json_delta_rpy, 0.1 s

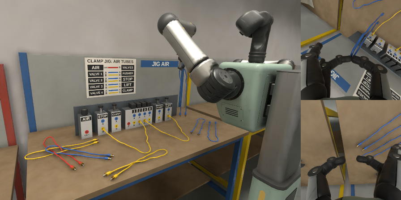R 433 -466 185, 9 0 -100, 0 100 0, 24, tips 0 -22 129, 23 100 132, 0 20 130, -23 99 132. L 602 -101 453, 45 -42 -79, -21 81 -55, 0, tips 0 10 132, 23 -77 145, 0 -5 132, -23 -78 145. Base. Camera -337 809 527, 80 -54 -25, -55 -83 4

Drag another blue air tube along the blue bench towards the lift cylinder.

{"left": {"position": {"x": 5.6, "y": -21.9, "z": -5.7}, "rotation": {"roll": -0.8, "pitch": 0.6, "yaw": 0.4}}}
